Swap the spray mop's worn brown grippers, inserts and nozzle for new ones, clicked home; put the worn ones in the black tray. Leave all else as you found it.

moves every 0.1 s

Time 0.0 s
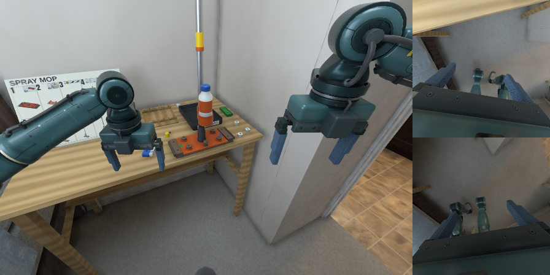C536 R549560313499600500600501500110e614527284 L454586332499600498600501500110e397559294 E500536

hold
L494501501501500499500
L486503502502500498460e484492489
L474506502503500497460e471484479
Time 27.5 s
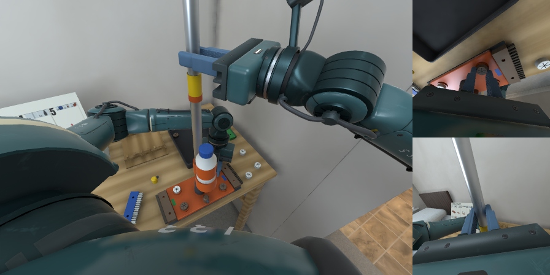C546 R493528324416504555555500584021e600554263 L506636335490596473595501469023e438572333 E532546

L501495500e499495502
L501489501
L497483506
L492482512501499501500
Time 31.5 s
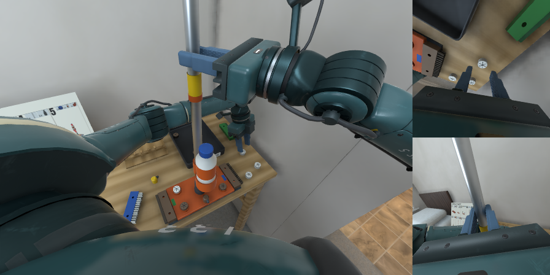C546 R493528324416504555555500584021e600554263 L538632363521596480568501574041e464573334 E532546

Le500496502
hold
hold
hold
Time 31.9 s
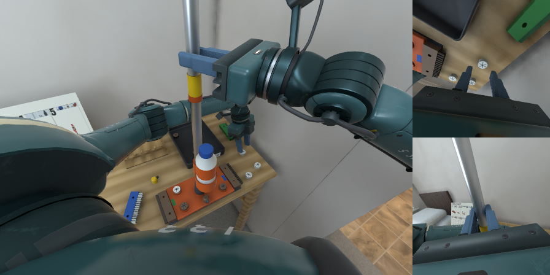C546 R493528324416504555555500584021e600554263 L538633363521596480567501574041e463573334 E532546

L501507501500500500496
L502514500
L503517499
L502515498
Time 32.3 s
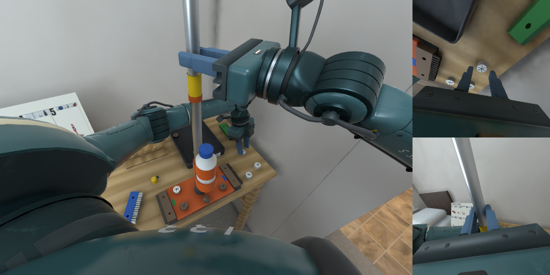C546 R493528324416504555555500584021e600554263 L538637363521596480567501574037e465574333 E532546

L501509498
hold
hold
L500500500500500500463
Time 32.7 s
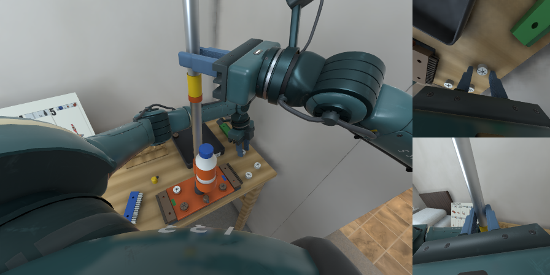C546 R493528324416504555555500584021e600555263 L539640363521596480568501574037e466575332 E532546

hold
hold
hold
hold
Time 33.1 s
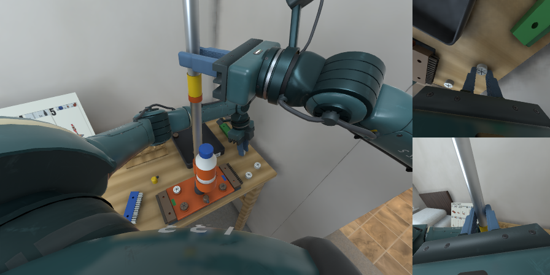C546 R493528324416504555555500584021e600554263 L539640363521596480567501574023e466575332 E532546

hold
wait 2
L500489500
L497478498500503500500
L485473488500513500500
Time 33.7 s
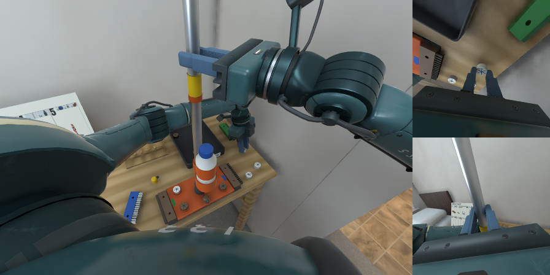C546 R493528324416504555555500584021e600555263 L538635362521596480569500573022e464574333 E532546

L470477475500525500500
L459484465500533500500
L454491460500536501500e457496501
L454499460499535501500
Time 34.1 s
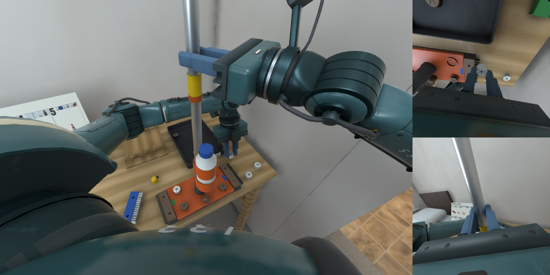C546 R493528324416504555555500584021e600554263 L520627347509596474595500531022e447572335 E532546

L457505463498532501500
L466509471498525501500
L477510480499518501500
L487508488499511500500
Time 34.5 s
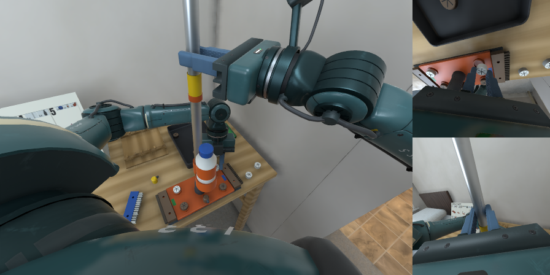C546 R493528324416504555555500584021e600554263 L507630336499596471600501499022e436572333 E532546

L493505493499506500500
L496502497
hold
hold
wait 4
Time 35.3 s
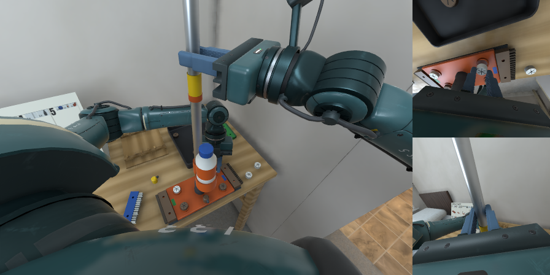C546 R493528324416504555555500584021e600554263 L506631335498596471600501496022e435572332 E532546

L501503500
L501505500
L500506499
L500506500
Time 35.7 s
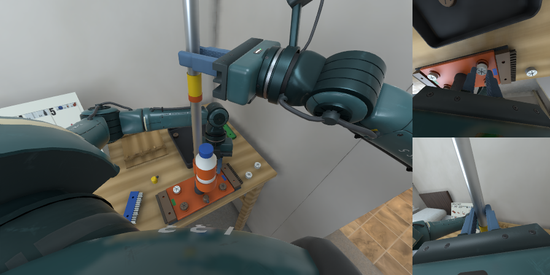C546 R493528324416504555555500584021e600554263 L506633335498596471600501496022e435573332 E532546

L501507500
L501509500
L500509500
L500511500
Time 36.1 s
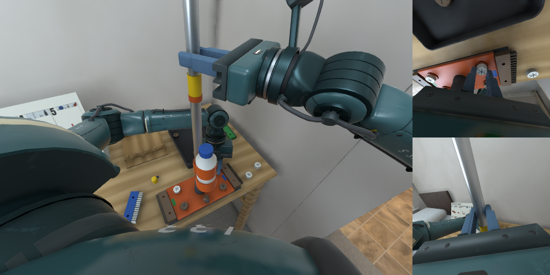C546 R493528324416504555555500584021e600555264 L507635336498596471600500495022e436574332 E532546

L500512500
hold
hold
L501504500
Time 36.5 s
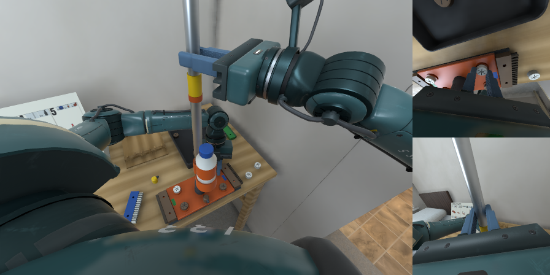C546 R493528324416503555555500584021e600554264 L506636336498596471600501495023e436574332 E532546

L501501500500500500515
L501501500500500500513
hold
L500499500
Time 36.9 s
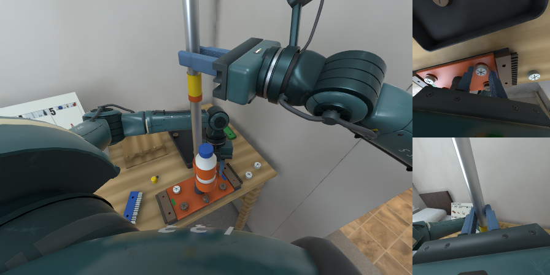C546 R493528324416503555555500584021e600554263 L506636335497596471600501495036e436574331 E532546

L500498501
L500490502
L500482504500502499500
L496480509497509495500
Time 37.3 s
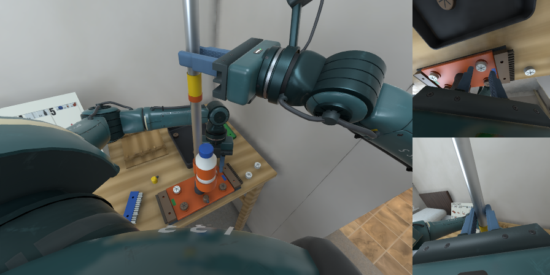C546 R493528324416503555555500584021e600554263 L506631336498596471600500493036e435573332 E532546

L489482513495517492505
L482486514495524488500
L477490511496529485500
L473493504499531484500e470486494
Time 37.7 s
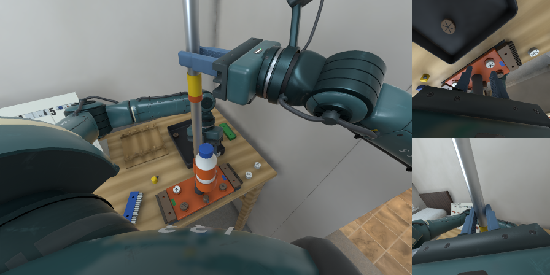C546 R493528324416504555555500584021e600554263 L498625342504593464589480458041e428569332 E532546

L472493497503533483500e465486490
L471494491506533483500e462486486
L471496487508533483500
L473497485508533484500
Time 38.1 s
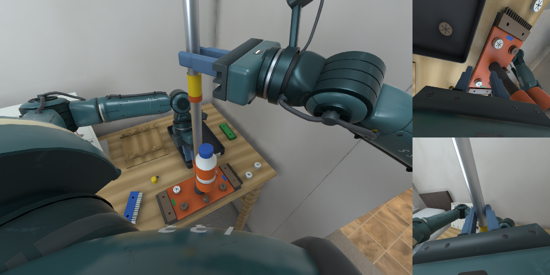C546 R493528324416504555555500584021e600554263 L486623338511595470552469421041e413563326 E532546

L477498484508533485500
L481500483507534484500
L485503480507534484500
L490506472508533484500
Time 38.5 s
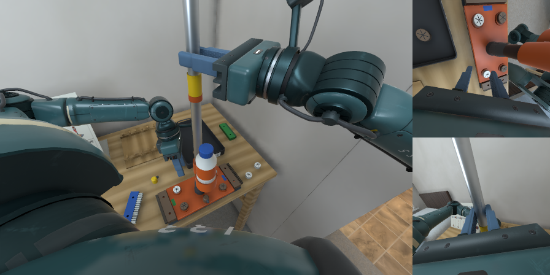C546 R493528324416504555555500584021e600554263 L479624330520594473501473404041e401555318 E532546

L495507464509532484500
L499509458511529484500
L502509455512525485500
L506507463509520489500
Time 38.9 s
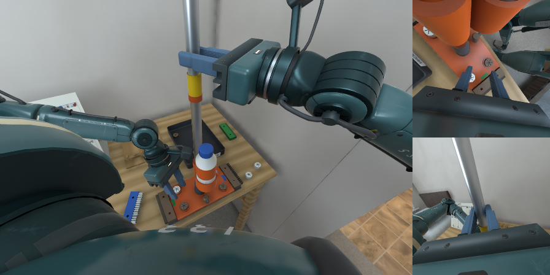C546 R493528324416503555555500584021e600554263 L479627314529593478461491408041e393549312 E532546

L508505476506514492500
L508504487504509495500
L505503492503505498500
L503502497501502499500
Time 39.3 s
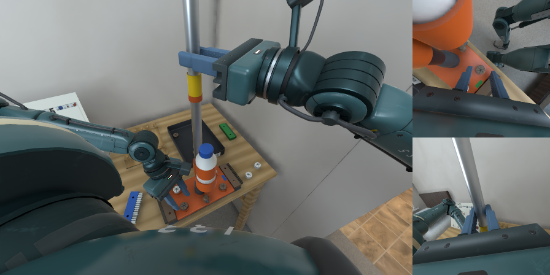C546 R493528324416503555555500584021e600554263 L482629307534592480447501415041e393550312 E532546

L501501499
L500500500500500500500
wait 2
L500500501
hold
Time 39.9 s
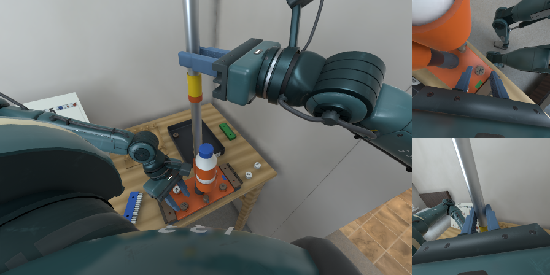C546 R493528324416503555555500584021e600554263 L482629307534592480447501415041e393550312 E532546

hold
L502507500500500500496
L504514499
L504516498
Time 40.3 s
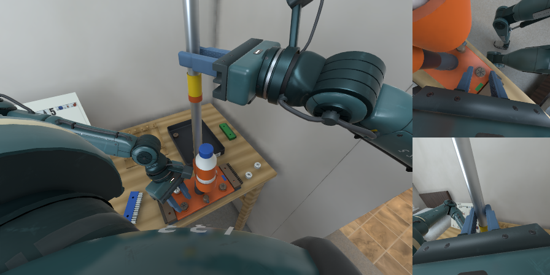C546 R493528324416503555555500584021e600554263 L483633307534592480447501415037e394553312 E532546

L503513499
L502508499
hold
hold
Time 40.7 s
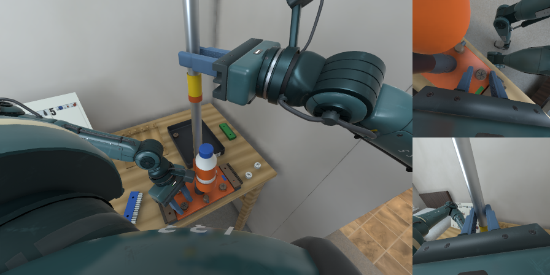C546 R493528324416503555555500584021e600554263 L484635306534592480447501415037e396556313 E532546

L499500500500500500464
hold
L500500500
hold
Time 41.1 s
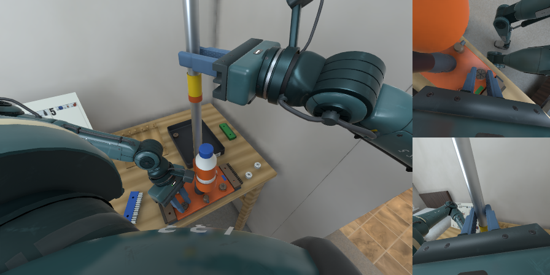C546 R493528324416503555555500584021e600554263 L483635306534592480447501415023e395555313 E532546

hold
hold
L501494501
L501488503
L498483510500498501500
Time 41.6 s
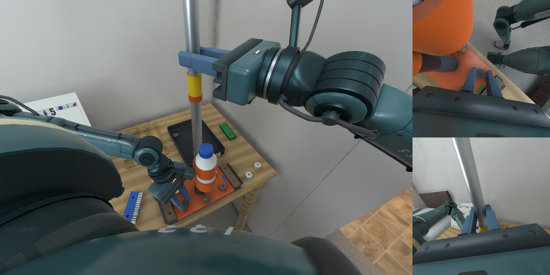C546 R493528324416503555555500584021e600554263 L484632307534592480447501415023e395554313 E532546

L495482520500495501500
L492483535500491502500
L490486546500488503500
L488489556500484503500
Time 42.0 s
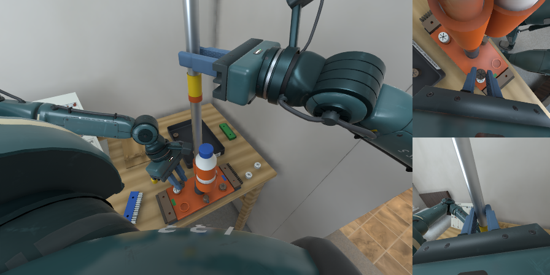C546 R493528324416503555555500584021e600554263 L480625323533593485460500408023e393549312 E532546

L487491563501481503500
L488494568501478503500
L491498569502476502500
L496503568502472501500
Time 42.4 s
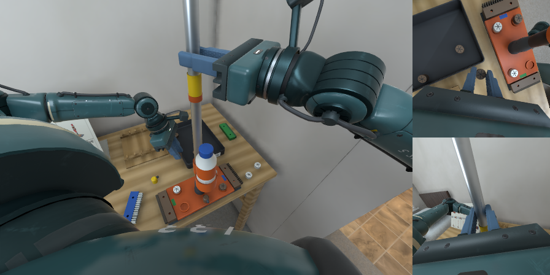C546 R493528324416503555555500584021e600554263 L475623348533594495487499401023e395550314 E532546

L500507564502470500500e515515513
L504518550502470499500e515515512
L506528534502473498500
L504532518501479498500
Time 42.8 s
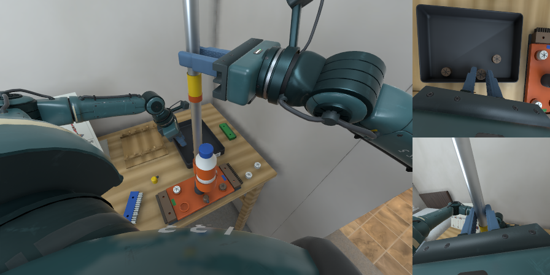C546 R493528324416503555555500584021e600554263 L476630369533594511529501404023e401557319 E532546

L500528506501487499500
L498517500501494499500
L500506499
L500501500500499500500
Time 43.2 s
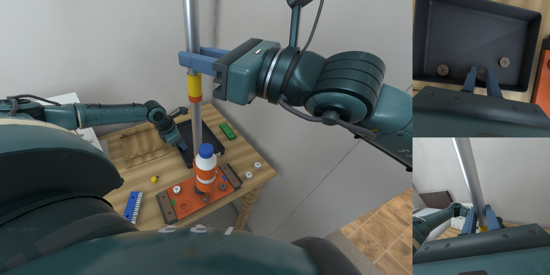C546 R493528324416503555555500584021e600554263 L476637371533593516541501409023e402559319 E532546

hold
hold
L501500500500501500515
L500500500500501500513
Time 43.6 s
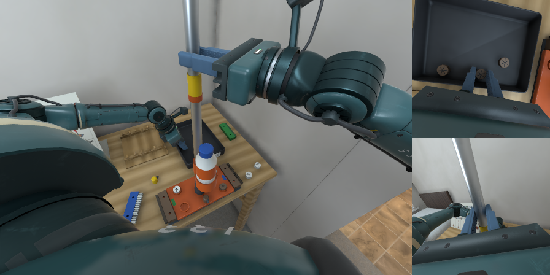C546 R493528324416503555555500584021e600554263 L476637371532593516541501409029e402560319 E532546

L500500500
hold
L500499500
L499490500
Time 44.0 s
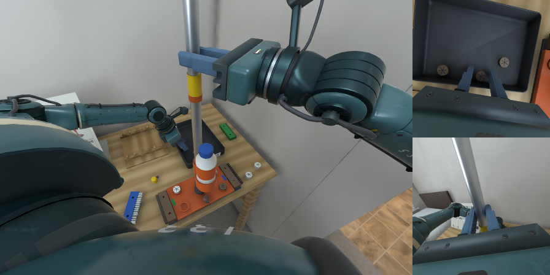C546 R493528324416503555555500584021e600554263 L476637371532593516541501409036e402559319 E532546

L500480499
L510475494500504501500
L523476490499510501505
L541482486499515501500
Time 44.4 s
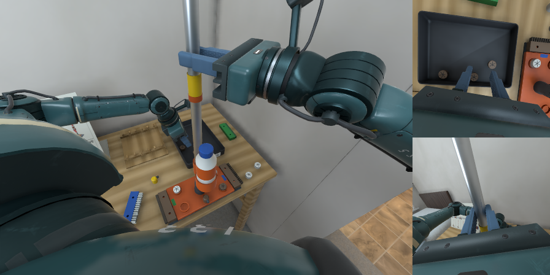C546 R493528324416503555555500584021e600554263 L481628369533594513534501406040e402558320 E532546

L553490484499519502500
L560496483499521501500
L560499483499521500500
L561503483500521500500e548516519
